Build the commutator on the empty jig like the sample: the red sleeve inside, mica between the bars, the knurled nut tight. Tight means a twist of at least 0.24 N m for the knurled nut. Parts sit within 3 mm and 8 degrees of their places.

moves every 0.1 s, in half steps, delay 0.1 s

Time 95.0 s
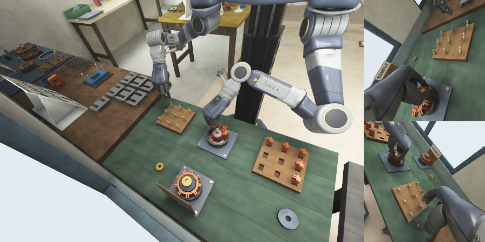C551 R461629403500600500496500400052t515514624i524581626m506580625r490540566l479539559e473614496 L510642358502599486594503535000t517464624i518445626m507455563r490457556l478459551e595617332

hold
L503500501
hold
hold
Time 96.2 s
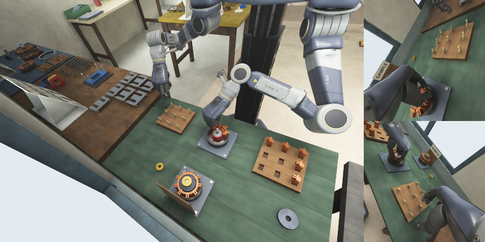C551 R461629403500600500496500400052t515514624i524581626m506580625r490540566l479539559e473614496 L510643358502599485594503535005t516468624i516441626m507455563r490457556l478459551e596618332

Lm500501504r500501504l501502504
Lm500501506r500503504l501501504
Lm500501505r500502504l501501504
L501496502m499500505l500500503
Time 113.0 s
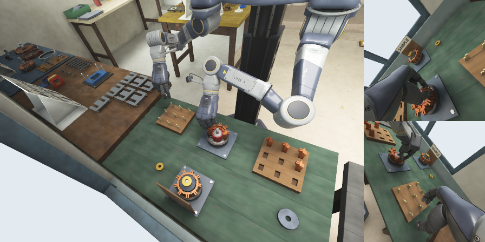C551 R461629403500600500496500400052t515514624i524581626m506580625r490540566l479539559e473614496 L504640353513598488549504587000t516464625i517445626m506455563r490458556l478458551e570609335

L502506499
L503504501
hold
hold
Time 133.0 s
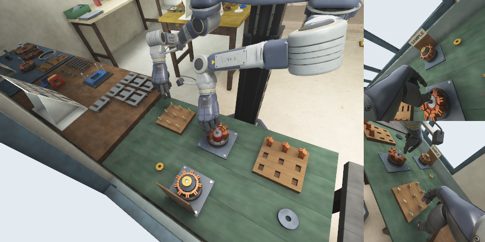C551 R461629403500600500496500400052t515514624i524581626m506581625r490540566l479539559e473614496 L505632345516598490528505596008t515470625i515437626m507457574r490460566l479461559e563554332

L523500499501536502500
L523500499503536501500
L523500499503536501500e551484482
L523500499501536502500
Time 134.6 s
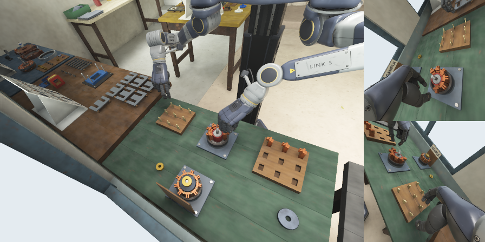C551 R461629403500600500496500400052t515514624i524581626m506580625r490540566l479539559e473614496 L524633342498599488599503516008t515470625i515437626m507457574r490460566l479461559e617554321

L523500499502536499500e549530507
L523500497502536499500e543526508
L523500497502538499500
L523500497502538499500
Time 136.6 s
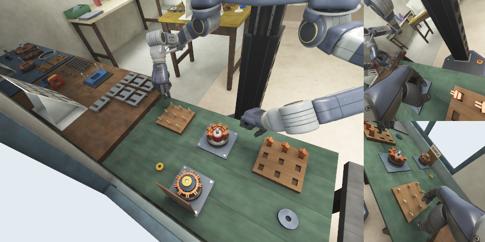C551 R461629403500600500496500400052t515514624i524581626m506580625r490540566l479539559e473614496 L546635339495600500531501405008t515470625i515437626m507457574r490460566l479461559e629579322

L523500497500536496500
L522502500499536498500e477488492
L522502500499538498500e477480492
L521500498499538498500
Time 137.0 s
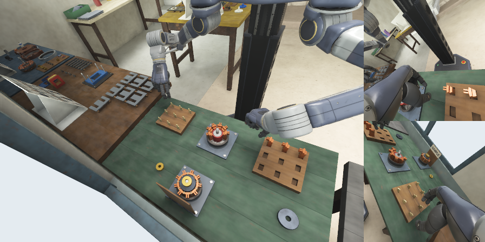C551 R461629403500600500496500400052t515514624i524581626m506581625r490540566l479539559e473614496 L551635338497600501503501400008t515470625i515437626m507457574r490460566l479461559e624578320

L521500498499536498500
L523502499499536498500e482490494
L523502499497536499500
L522502500497536497500
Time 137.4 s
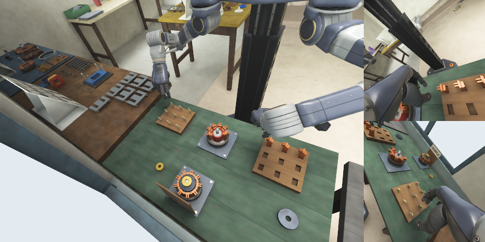C551 R461629403500600500496500400052t515514624i524581626m506580625r490540566l479539559e473614496 L556635337498600501474501403008t515470625i515437626m507457574r490460566l479461559e620575319

L522510500498536496500e481496497
L522522500499534498500e483486496
L513530501500520500500e486482497
L505530502500506500500
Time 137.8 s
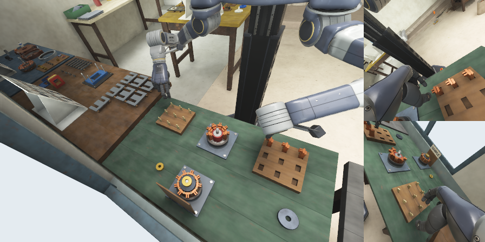C551 R461629403500600500496500400052t515514624i524581626m506580625r490540566l479539559e473614496 L560638337500600500449500414008t515470625i515437626m507457574r490460566l479461559e617573319

L503518501
hold
hold
L501500502
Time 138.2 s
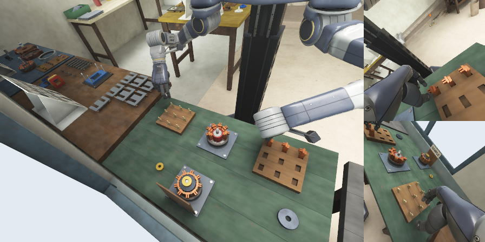C551 R461629403500600500496500400052t515514624i524581626m506580625r490540566l479539559e473614496 L561642337500600501447500415008t515470625i515437626m507457574r490460566l479461559e616573318

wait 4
L501502502
L500508500
L500514500
L501516502
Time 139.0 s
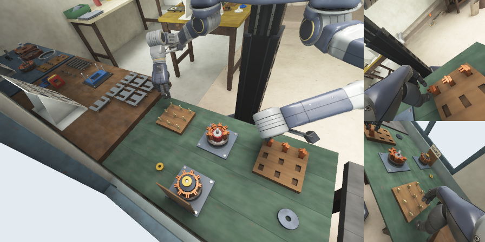C551 R461629403500600500496500400052t515514624i524581626m506580625r490540566l479539559e473614496 L560643337500600500447500415008t515470625i515437626m507457574r490460566l479461559e616574318

L501514502
L500510500
hold
hold
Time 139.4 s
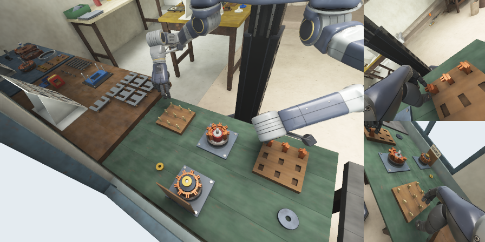C551 R461629403500600500496500400052t515514624i524581626m506580625r490540566l479539559e473614496 L560646337500600501447500415008t515470625i515437626m507457574r490460566l479461559e615576318

L503500501
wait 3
Lt500493500i501506500
hold
Lt500493499i501507499
Lt500495499i500507499
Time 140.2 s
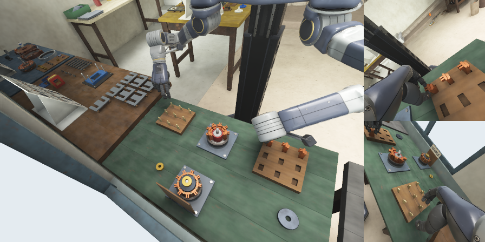C551 R461629403500600500496500400052t515514624i524581626m506580625r490540566l479539559e473614496 L560647337500600501447500415002t515465625i516441626m507457574r490460566l479461559e615576318

Lt500495498i500505498
Lt501489496i502510496m500500498r500499498l500500498
Lt502483494i503515494m500500497r500500497
Lt502483494i503516494m500500497l501500497
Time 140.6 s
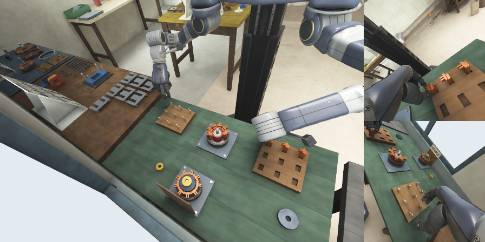C551 R461629403500600500496500400052t515514624i524581626m506580625r490540566l479539559e473614496 L560647337500600501447500415000t515464624i516443625m507456574r490460565l479461559e615576318

Lm500500497r500500497
Lm500500497r500500497l501499497
Lm500500497r500500497
Lm500500497r500500497l500500498
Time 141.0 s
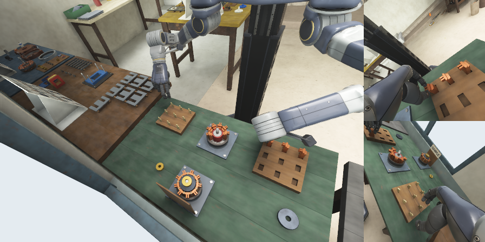C551 R461629403500600500496500400052t515514624i524581626m506580625r490540566l479539559e473614496 L560647337500600501447500415000t515463624i517443626m507456569r490460562l479461556e615576318

Lm500500497r500499497l500500498
L501496502
L503494501m500500497r500499498l500499498
L503486501e497486499
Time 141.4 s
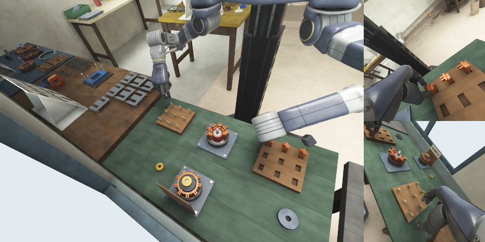C551 R461629403500600500496500400052t515514624i524581626m506580625r490540566l479539559e473614496 L560647337500600501447500415000t515463624i517443626m507456566r490459558l479460553e615576318

L503478501
L501466502500492500500m500499499r500499499l500499499
L500452504500478500500
L500446504500468500500e527474506
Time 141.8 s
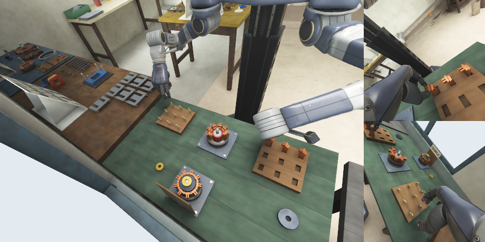C551 R461629403500600500496500400052t515514624i524581626m506580625r490540566l479539559e473614496 L560642337500600500449500414000t515463624i517443626m507456564r490459557l478459551e616573318

L499450503500464500500t503484495r499499499
L494462501500462500500
L489476500499462498500
L486486502499464498500e515490504
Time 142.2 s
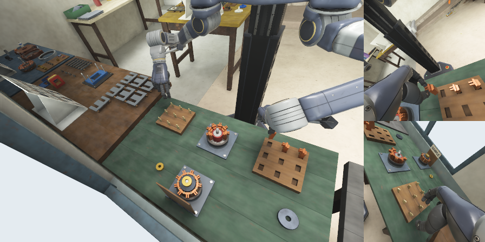C551 R461629403500600500496500400052t515514624i524581626m506580625r490540566l479539559e473614496 L559632337500600500474500404000t515463624i517443626m507455563r490458556l478459551e622569320

L483492501500464500500
L483496501499462498500
L481498502499462498500e510498504
L481498502500464500500
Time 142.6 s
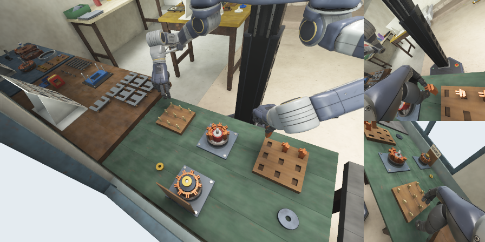C551 R461629403500600500496500400052t515514624i524581626m506580625r490540566l479539559e473614496 L555630337502600500502500400000t515463625i517443626m507455563r489457556l478459551e625568321

L481498502500464500500
L481496502502462499500e510496504
L482498503502462499500
L481498502499464498500
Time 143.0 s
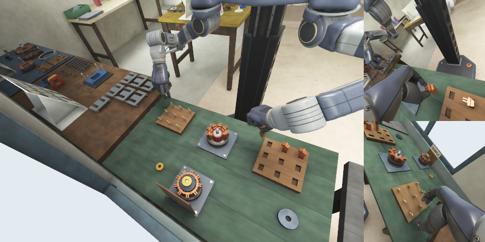C551 R461629403500600500496500400052t515514624i524581626m506580625r490540566l479539559e472614496 L551630337503600501531500405000t515463625i517443626m507455563r489457556l478459551e628567322

L481498502499464498500
L481498502500462500500e513490505
L481498502502462499500
L482498499502464499500
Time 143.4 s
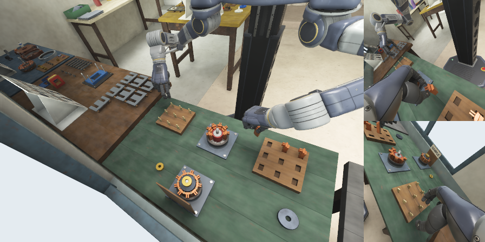C551 R461629403500600500496500400052t515514624i524581626m506581625r490540566l479539559e473614496 L546629337504600502556500417000t515463625i517443626m507455563r489457556l478459551e631566323

L481498502500464500500e509486507
L481496502500462500500
L482496503502462499500t504484494
L481496502502464499500
